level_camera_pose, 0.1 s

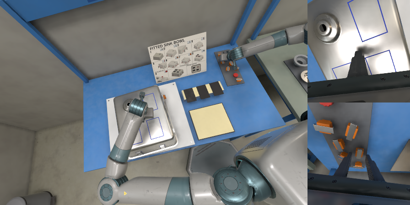R 426 998 766, 1 86 51, -100 0 1, 44. L -177 830 258, -12 98 13, 99 12 3, 0. Base. Camera 1018, -12 91 39, 99 13 0
R606749442501586551400500501044 L456708315488598513599512503000 B500500500

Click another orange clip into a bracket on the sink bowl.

R606751442501586551400500501044 L456712315488598513599511503000
